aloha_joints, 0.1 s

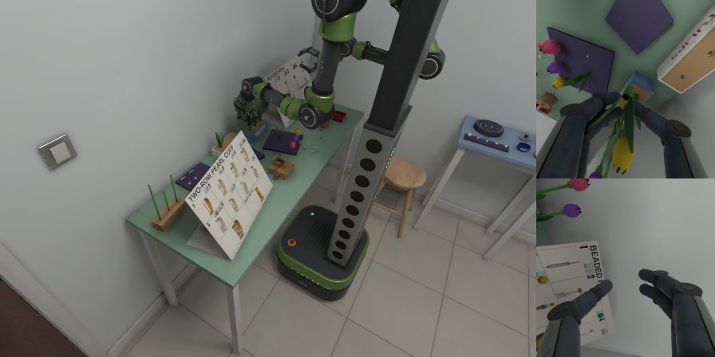R joints -3 -48 143 -1 -56 2, 380 -213 385, 98 2 -18, 18 0 98, 36, tips 0 -27 145, 12 26 147, -12 26 147. L joints -13 -4 95 -8 -59 -129, 484 83 154, -2 -38 -92, 87 44 -21, 8, tips 0 13 145, 12 -15 147, -12 -10 145. Torso joints 838. Base. Camera -267 1138 983, 38 -62 -68, -84 -54 3
[-0.235, -0.063, 1.661, -0.135, -1.038, -2.250, 0.06, 0.000, 0.013, 0.145, 0.012, -0.015, 0.147, -0.012, -0.010, 0.145, -0.048, -0.831, 2.497, -0.022, -0.972, 0.035, 0.28, 0.000, -0.027, 0.145, 0.012, 0.026, 0.147, -0.012, 0.026, 0.147, 0.838, 0.000, 0.000, 0.000]

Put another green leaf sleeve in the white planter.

[-0.111, 0.081, 1.430, -0.040, -0.927, -2.442, 0.00, 0.000, 0.009, 0.143, 0.012, -0.009, 0.144, -0.012, -0.010, 0.145, -0.048, -0.831, 2.497, -0.023, -0.972, 0.037, 0.28, 0.000, -0.027, 0.145, 0.012, 0.026, 0.147, -0.012, 0.026, 0.147, 0.838, 0.000, 0.000, 0.000]
